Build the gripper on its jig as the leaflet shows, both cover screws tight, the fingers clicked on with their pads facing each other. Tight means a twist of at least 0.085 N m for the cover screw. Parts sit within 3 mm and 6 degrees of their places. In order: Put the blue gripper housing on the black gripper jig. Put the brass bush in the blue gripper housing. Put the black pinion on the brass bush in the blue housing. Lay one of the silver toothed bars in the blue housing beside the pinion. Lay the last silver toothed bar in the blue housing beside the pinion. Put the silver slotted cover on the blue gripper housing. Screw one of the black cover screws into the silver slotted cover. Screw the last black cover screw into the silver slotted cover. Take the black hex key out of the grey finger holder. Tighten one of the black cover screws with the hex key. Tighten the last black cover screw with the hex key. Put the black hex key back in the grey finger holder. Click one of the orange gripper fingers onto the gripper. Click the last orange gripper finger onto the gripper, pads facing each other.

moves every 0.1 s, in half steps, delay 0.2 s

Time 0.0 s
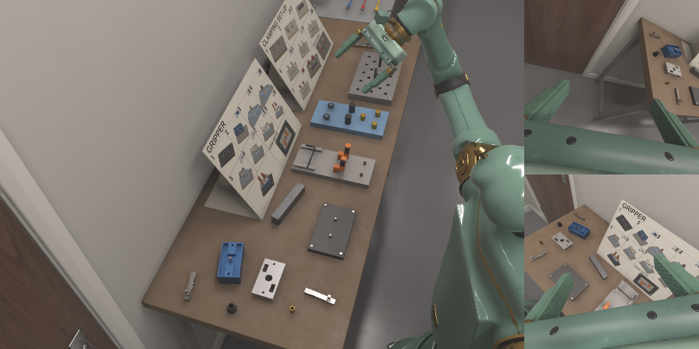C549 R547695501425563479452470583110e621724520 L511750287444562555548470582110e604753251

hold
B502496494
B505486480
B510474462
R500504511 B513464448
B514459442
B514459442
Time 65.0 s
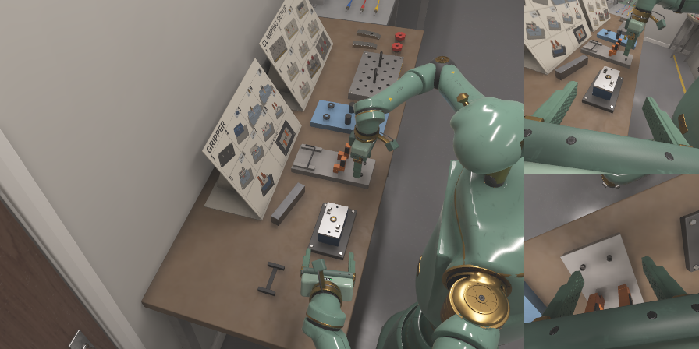C549 R563785502500600500454500411080e622733545 L530754409515534593599500484089e544721291

hold
R500518503500500500460
R501538504500500500460
R503540503500500500460
R503530500500500500484
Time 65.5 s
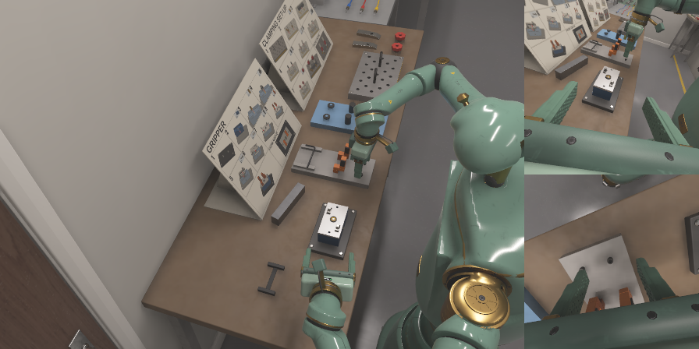C549 R563790503500600500454500411040e622734545 L530754409515534593599500484089e544721291

R500520500
R500514500
hold
hold
hold
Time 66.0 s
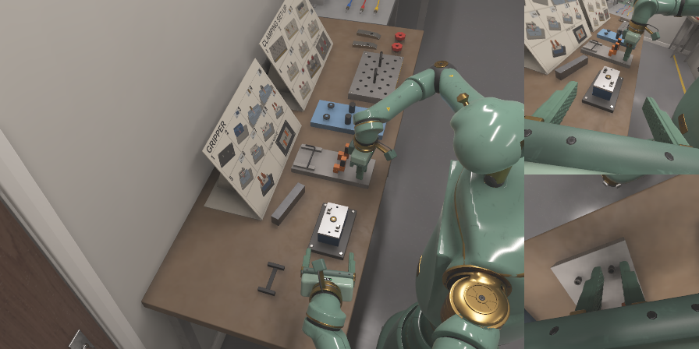C549 R563795503501600500454500411024e623736545 L530754409515534593599500484089e544721291

R501500499500500500476
hold
hold
hold
R500488500
R500468500
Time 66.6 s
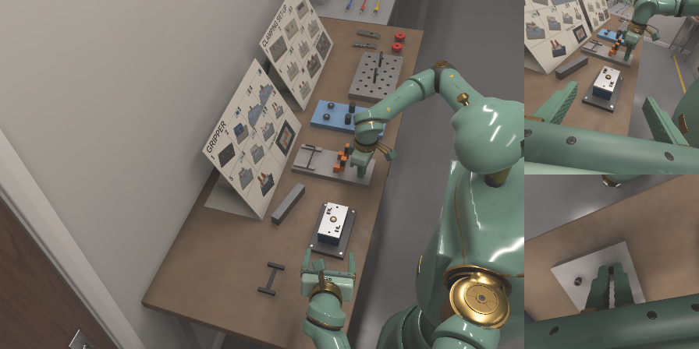C549 R564795503500600500454500411008e623736545 L530754409515534593599500484089e544721291

R499444496501498501500
R497420489500496500500
R492404480500494500500
R486400472500492500500
R479410456499490499500
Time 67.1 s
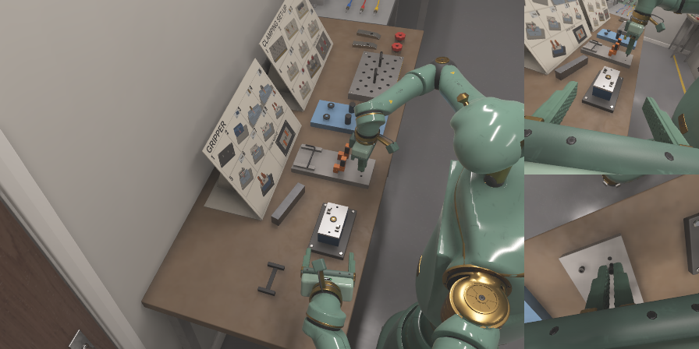C549 R563781502500600500456500410008e620730545 L530754409515534593599500484089e544721291

R469432435499488499500
R458454415500486500500
R451476405500484500500
R451492402499484499500
R452498404499484501500
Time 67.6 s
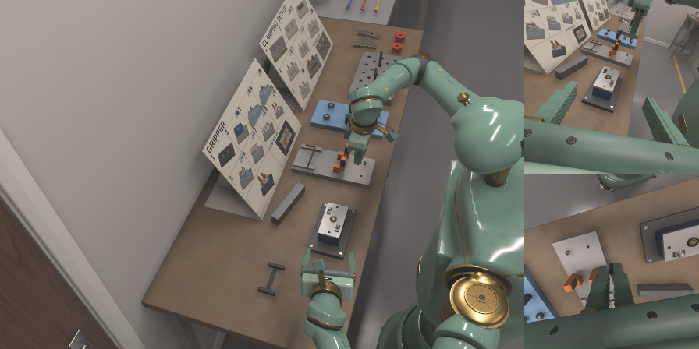C549 R554763485500600500466500406008e596725539 L530754409515534593599500484089e544721291

R451500402499484501500
R450502401499484501500
R451512405499484501500
R454528411499484501500
R464544426499488501500
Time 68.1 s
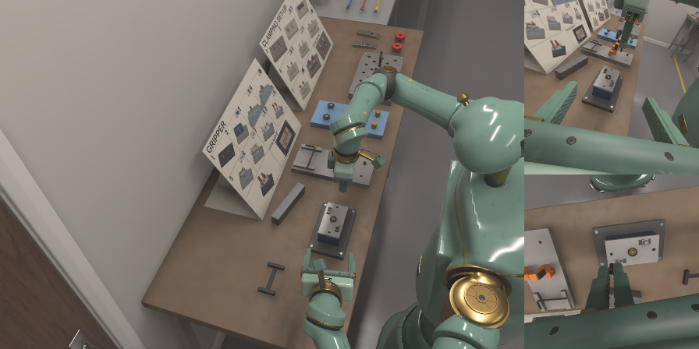C549 R541763459501600501480501402008e571723520 L530754409515534593599500484089e544721291

R476560450499492501500
R485560473497494503500
R493546487
R497530494
R500520497500500500500
